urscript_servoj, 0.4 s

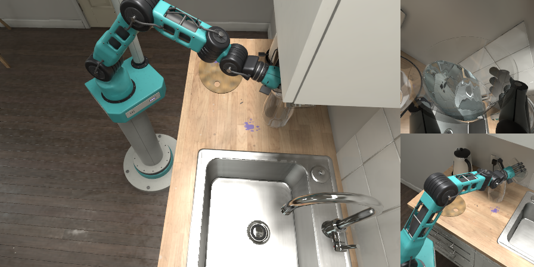R joints -29 36 83 0 -15 33, 683 369 280, 84 47 -26, 46 -37 81, 81, tips 0 -51 122, 19 44 123, 0 45 123, -19 47 123. Camera 883 -161 888, -41 29 -87, 64 77 -5
servoj([-0.5074, 0.6323, 1.4560, -0.0002, -0.2535, 0.5818])
rq_move(59)
set_thumb([0.000, -0.051, 0.122])
set_index([0.019, 0.044, 0.123])
set_middle([0.000, 0.045, 0.123])
set_ring([-0.019, 0.047, 0.123])

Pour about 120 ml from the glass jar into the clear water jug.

servoj([-0.5651, 0.6303, 1.5165, 0.1204, -0.4078, 0.3927])
rq_move(95)
set_thumb([0.000, -0.014, 0.119])
set_index([0.019, 0.025, 0.122])
set_middle([0.000, 0.025, 0.122])
set_ring([-0.019, 0.026, 0.122])
